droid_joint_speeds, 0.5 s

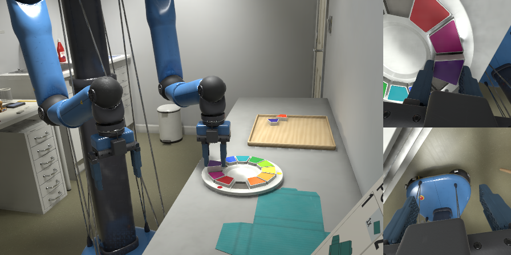R joints -12 4 110 0 -113 12, 439 -142 87, 0 0 -100, 0 -100 0, 94. L joints -9 4 102 0 -106 -35, 452 156 47, 0 0 -100, -70 -72 0, 40. Torso joints 735. Camera 1193 -393 474, -80 51 -32, 55 83 -6

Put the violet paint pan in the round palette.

[0.00, 0.00, 0.00, 0.00, 0.00, 0.00, 0.00, 0.00, -0.01, -0.02, 0.00, 0.04, 0.00, 0.63, 0.000]
